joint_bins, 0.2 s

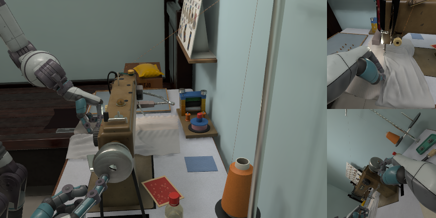R joints 18 19 38 65 103 -97 -5, 532 -465 125, -2 100 8, 100 2 2, 0, tips 44 96 117, 46 135 150, 7 50 81. L joints 12 30 -50 121 -11 -71 101, 462 6 19, 18 -46 -87, -87 -49 8, 0, tips 22 -46 153, 25 -68 154, 9 -54 91. Torso joints 557. Base. Camera 751 -983 547, -3 91 -41, 100 3 -2

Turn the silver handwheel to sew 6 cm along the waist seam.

140 130 122 120 124 132 129 1 128 128 128 127 127 128 128 128 128 128 128 128 128 128 128 128 0 128 128 128 128 128 128 128 128 128 128 128 128 128
